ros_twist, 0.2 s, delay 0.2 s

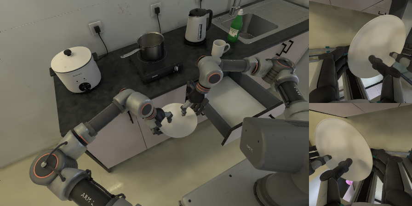R 455 -80 923, 0 37 -93, 0 -93 -37, 41, tips 0 -30 145, 23 29 147, 0 28 147, -23 28 147. L 455 61 922, 0 -38 -93, 0 -93 38, 41, tips 0 30 145, 23 -28 146, 0 -29 147, -23 -28 147. Base. Camera 95 219 1605, 58 -20 -79, -44 -89 -9

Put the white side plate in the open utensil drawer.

right_twist: {linear: {x: 0.000, y: 0.000, z: 0.000}, angular: {x: 0.00, y: 0.00, z: 0.00}}
right_gripper: {position: 0.037}
right_thumb: {thumb_x: 0.000, thumb_y: 0.000, thumb_z: 0.000}
right_index: {index_x: 0.000, index_y: 0.000, index_z: 0.000}
right_middle: {middle_x: 0.000, middle_y: 0.000, middle_z: 0.000}
right_ring: {ring_x: 0.000, ring_y: 0.000, ring_z: 0.000}
left_twist: {linear: {x: 0.000, y: 0.000, z: 0.000}, angular: {x: 0.00, y: 0.00, z: 0.00}}
left_gripper: {position: 0.037}
left_thumb: {thumb_x: 0.000, thumb_y: 0.000, thumb_z: 0.000}
left_index: {index_x: 0.000, index_y: 0.000, index_z: 0.000}
left_middle: {middle_x: 0.000, middle_y: 0.000, middle_z: 0.000}
left_ring: {ring_x: 0.000, ring_y: 0.000, ring_z: 0.000}
cmd_vel: {linear: {x: 0.000, y: -0.032}, angular: {z: 0.00}}
